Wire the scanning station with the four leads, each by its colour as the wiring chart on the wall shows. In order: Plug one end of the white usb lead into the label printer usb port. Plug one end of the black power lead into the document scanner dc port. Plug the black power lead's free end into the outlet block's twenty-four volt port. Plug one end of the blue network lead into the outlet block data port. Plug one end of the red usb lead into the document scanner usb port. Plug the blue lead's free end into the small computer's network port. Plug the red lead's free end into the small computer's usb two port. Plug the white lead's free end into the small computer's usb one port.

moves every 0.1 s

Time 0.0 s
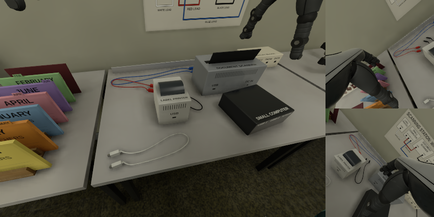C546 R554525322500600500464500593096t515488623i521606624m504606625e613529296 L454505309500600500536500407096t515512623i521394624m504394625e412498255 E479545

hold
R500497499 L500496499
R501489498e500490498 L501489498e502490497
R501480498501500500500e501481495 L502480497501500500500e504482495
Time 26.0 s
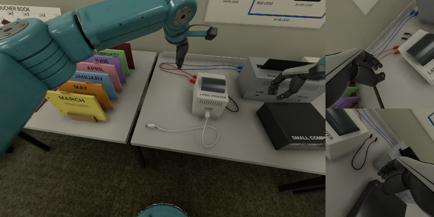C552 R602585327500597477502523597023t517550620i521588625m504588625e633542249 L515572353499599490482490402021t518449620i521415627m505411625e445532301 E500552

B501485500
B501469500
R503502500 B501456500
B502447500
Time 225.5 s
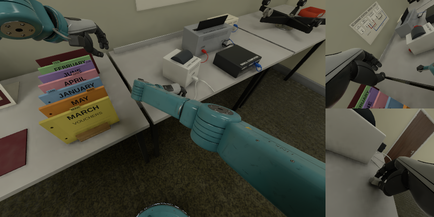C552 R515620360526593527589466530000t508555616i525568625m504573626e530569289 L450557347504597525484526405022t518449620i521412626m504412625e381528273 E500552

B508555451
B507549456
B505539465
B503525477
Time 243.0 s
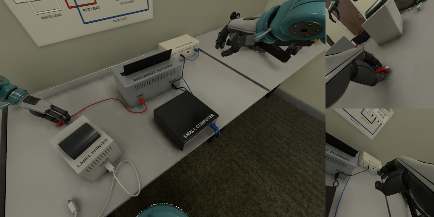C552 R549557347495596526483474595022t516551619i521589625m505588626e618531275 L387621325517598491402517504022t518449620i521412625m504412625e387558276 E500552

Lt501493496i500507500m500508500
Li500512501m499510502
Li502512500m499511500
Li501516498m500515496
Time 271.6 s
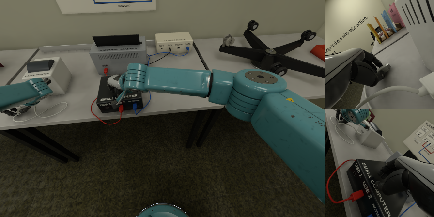C552 R454602344484597516431477569022t515552619i521588625m505588626e549553300 L341622338463593506591534525005t519446618i524425625m504428623e386553277 E500552

Lt502486492i500516497m501514495
Lt502482489m500514494
Lt501479487
Lt500478486
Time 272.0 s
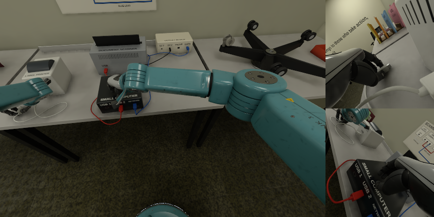C552 R454602344484597516431477569022t515552619i521588625m505588626e549553300 L341622338463593506591534525003t520446618i526426625m504430623e386553277 E500552

hold
hold
L501493499
L504484497
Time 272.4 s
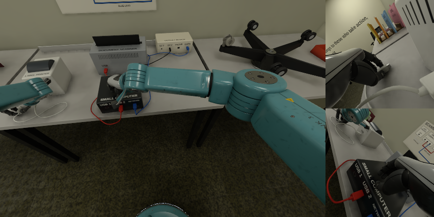C552 R454602344484597516431478569022t515552619i521588625m505588626e549553300 L342621338463593506591534525003t519445618i526425626m503430623e385552276 E500552

L511477491501500496500
L519475486502500492500
L526476482503500487500
L532479481503501483500
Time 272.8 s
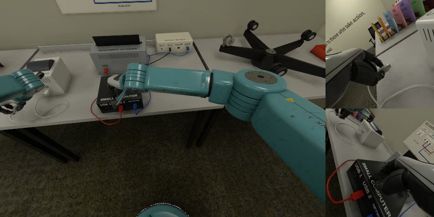C552 R454602344484597516431477569022t515552619i521588625m505588626e549553300 L349611333473596509594524525003t519445618i526425626m503430623e377545268 E500552

L533484482503501481500
L531488484503501481500
L530491487504501481500
L530493489504501480500
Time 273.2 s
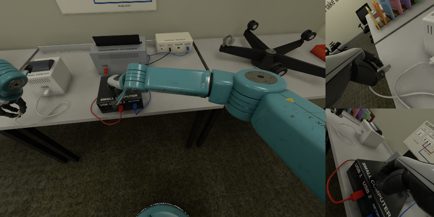C552 R454602344484597516431477569022t515552619i521588625m505588626e549553300 L364606327499599515597497524003t519445618i526425626m503430623e371542257 E500552

L530495491504501480500
L529496492504501481500
L529497493504502481500
L529498494504502480500
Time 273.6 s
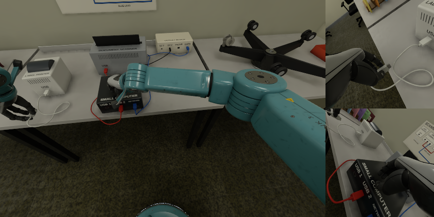C552 R454602344484597516431477569022t515552619i521588625m505588626e549553300 L377604323526594521593469521003t519445618i526425626m503430623e368540249 E500552

L528499495504501480500
L527500496505501481500
L528500497505502481500
L528501497505502481500
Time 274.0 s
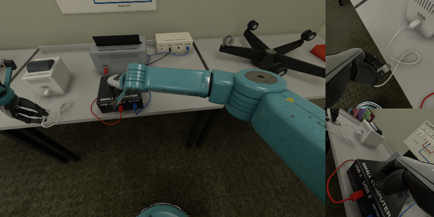C552 R454602344484597516431477569022t515552619i521588625m505588626e549553300 L391603322552581526581443516003t519445618i526425626m503430623e366540243 E500552

L529501498505501481500
L530502498505501482500
L532502499505501482500
L534503499505501481500
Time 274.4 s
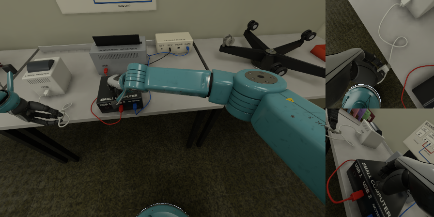C552 R454602344484597516431477569022t515552619i521588625m505588626e549553300 L404603321572562531563423510003t519445618i526425626m503430623e366540240 E500552

L536503500505502481500
L538503501505502482500
L537503502504501485500
L533504502504501488500e501500508
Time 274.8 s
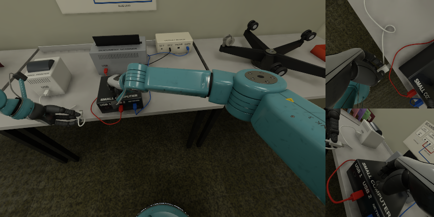C552 R454602344484597516431477569022t515552619i521588625m505588626e549553300 L419604322585542533543410504003t519445618i526425626m503430623e366542241 E500552

L527503501503501491500e502501508
L521501502502500493500e501502505
L512502500
hold
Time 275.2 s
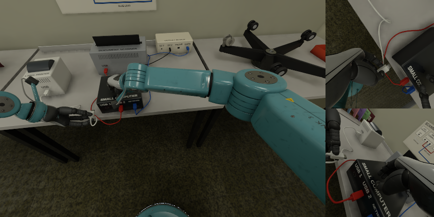C552 R454602344484597516431477569022t515552619i521588625m505588626e549553300 L430604323589530534532405500003t519445618i526425626m503430623e367543243 E500552

hold
L500500500
R500501500 L502501500
R500505500 L510505503501499501500
R500509500 L518509505502498502500
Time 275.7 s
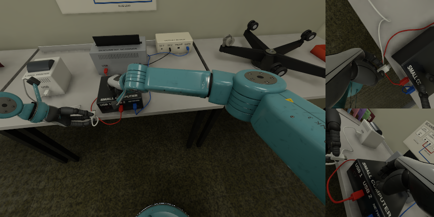C552 R454602344484597516431477569022t515552619i521589625m505588626e549554300 L432605323589530534532405500003t519445618i526425626m503430623e367543245 E500552

R500512500 L523510508502498503500
R500514500 L523510510502497503500
L516509512
L509507512
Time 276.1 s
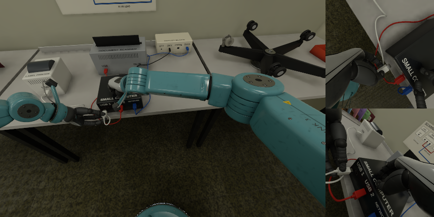C552 R454604344483597516431476568019t515555617i521588625m505588626e549555300 L440609327587532538536407498003t519445618i526425626m503430623e369546253 E500552

R499512502 L502503509
L500501504
hold
hold
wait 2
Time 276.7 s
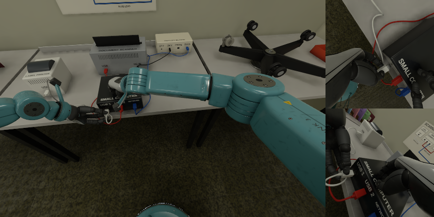C552 R454604344483597517431476568019t515555617i521588625m505588626e549556300 L441610329587532538536407498003t519445618i526425626m503430623e370546255 E500552

L498502503
L497502503
hold
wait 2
L499501503
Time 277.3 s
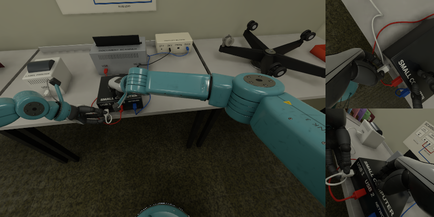C552 R454604344483597517431476568019t515555617i521589625m505588626e549556300 L441610329587532538536407498003t519445618i526425626m503430623e370546255 E500552

L499502504499499500500
L499502504
L499501504
L499501505
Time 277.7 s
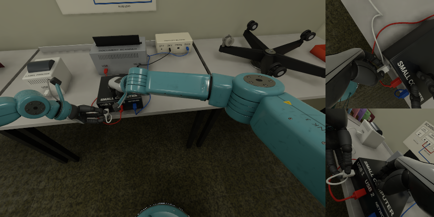C552 R454604344483597517431476568019t515555617i521588625m505588626e549556300 L441610330586533539536407499003t519445618i526425626m503429623e370547255 E500552

L499501506t503479486
L498501507
L498501507
hold
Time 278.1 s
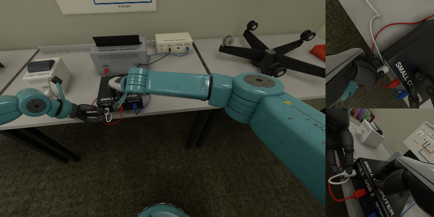C552 R454604344483597517431476568019t515555617i521588625m505588626e549556300 L441610332586533538536407500003t519445618i526425626m503429623e371547257 E500552

hold
hold
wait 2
L498501507498499500500
L497500509495499499500
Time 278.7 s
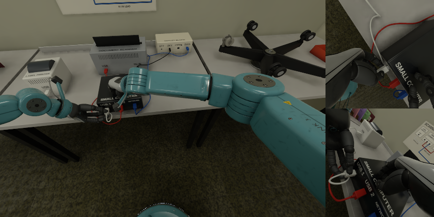C552 R454604344483597517431476568018t515555617i521588625m505588626e549556300 L441610332586533538536407501003t518445618i526426626m503429623e371547257 E500552

L497499511495499499500
L497499512496499499500
L498500511
L497501509
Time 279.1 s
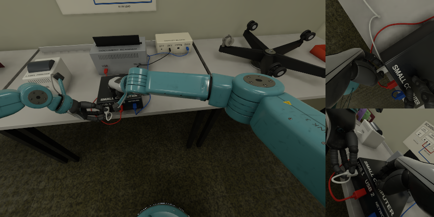C552 R454604344483597517431476568018t515555617i521589625m505588626e549556300 L440610334586535536535407508003t518445618i526426626m503429623e372547260 E500552

L497501509
hold
hold
L498501506
L498501503
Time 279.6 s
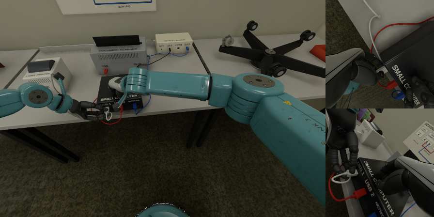C552 R454604344483597517431476568018t515555617i521588625m505588626e549556300 L440610334586535537535407508003t517445618i526426626m502429623e372547260 E500552

L499501501
L499501500
L499501500
L499501500
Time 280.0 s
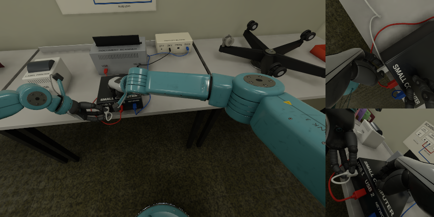C552 R454604344483597517431476568019t515555617i521588625m505588626e549556300 L440610333586535537535406507003t519445618i527425626m503429623e372547258 E500552

hold
hold
R499507502
R499502502
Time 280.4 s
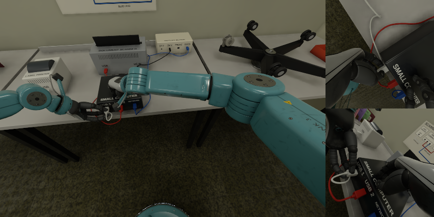C552 R454603344483597516431477568019t515554618i521588625m505588626e549555300 L441610333586534537534406507003t519445618i527425626m503429623e372547258 E500552

R498496502 L499502501
R499491501 L499501502e501496503
R499487500 L498501505
R500486500e501489502 L498501507
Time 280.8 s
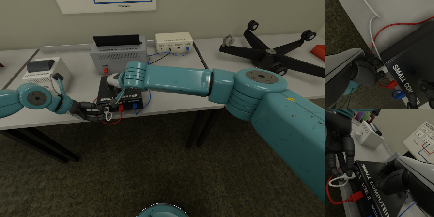C552 R454599344484597516431477569022t515552619i521588625m505588626e549553300 L441610333586535537534406507003t518445618i526426626m503429623e372546259 E500552

R500488501e501489502 L497501510
R500491502 L497501513
R500494502 L497500515
R500496501 L498500515
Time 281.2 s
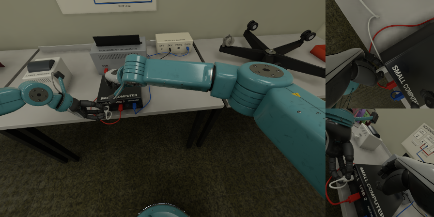C552 R454595344484597516431477569022t515552619i521588625m505588626e549550301 L440610335586535536535407508003t517445618i526426626m502428623e373546261 E500552

R500499501 L498500515
L499500514
L500500512t506480487m502512496
Lt506483489
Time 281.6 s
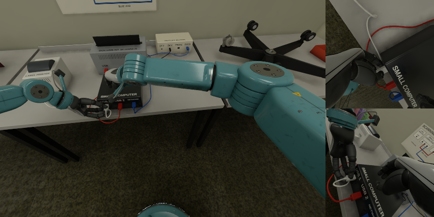C552 R454595344484597516431477569022t515552619i521588625m505588626e550549301 L439610338586535536535407508003t517445618i526426626m502428623e374546262 E500552

L501500506t507483489
L502500503t507483489
Lt507483489
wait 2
Lt498507503i502486500m500489500
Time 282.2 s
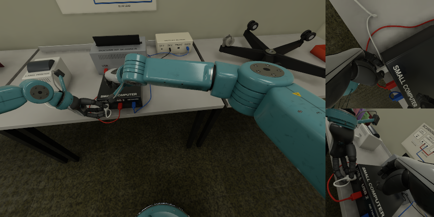C552 R454595344484597516431477569022t515552619i521589625m505588626e550549301 L439610337586535537535407508003t519445618i527426626m503428623e374546261 E500552

Lt498510504i502484500
Lt497513506i501484500m500488501
Lt498509504i501490499m500488500
Lt500499500
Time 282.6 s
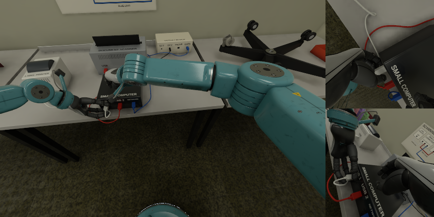C552 R454595344484597516431477569022t515552619i521588625m505588626e550549301 L440610338586535537534406507028t516456623i528411626m503415624e374546262 E500552

Lt501493497i501498499m500496499
Lt502493497i501503500
Lt501495498i501508501m499501500
Li501512501m499501500
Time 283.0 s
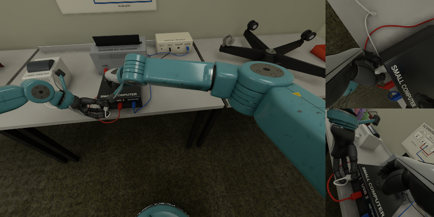C552 R454595344484597516431477569022t515552619i521588625m505588626e550549301 L440610338586535537534406507024t517450620i528411625m503412623e374546262 E500552

Li501511501m499501501
Li500511501m499500501
Lt501497498i500506500m500499501
R501500500 L500499501t501498498i500501500m500498500
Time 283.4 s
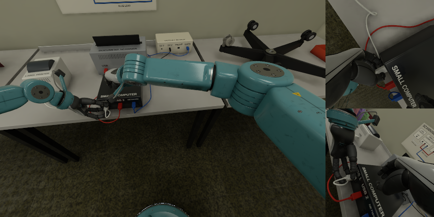C552 R454595344484597516431477569022t515552619i521588625m505588626e550549301 L439610338586535537535406508018t518449620i528421627m502412624e374546262 E500552

R506496497500501500500 L497499498t500499499i500494499m501497500
R513492494500503500500 L493499495t500499498i499491498m501499499
R519487492500505500500 L487499492t500499499i499490498
R524484490500507500500 L482496491t500501501i499495500m500501500
